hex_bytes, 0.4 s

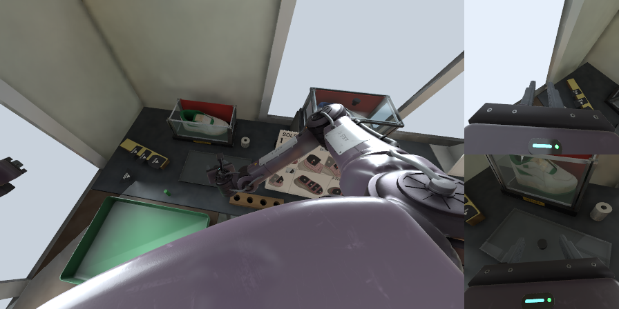R -70 679 360, -27 64 72, 94 0 35, 70. L -607 402 203, -53 58 62, 76 0 65, 24. Base. Camera 1626, 0 85 53, 100 0 0

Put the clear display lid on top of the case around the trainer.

7CA7F28348038017F75C2800800800800800800C76800800800
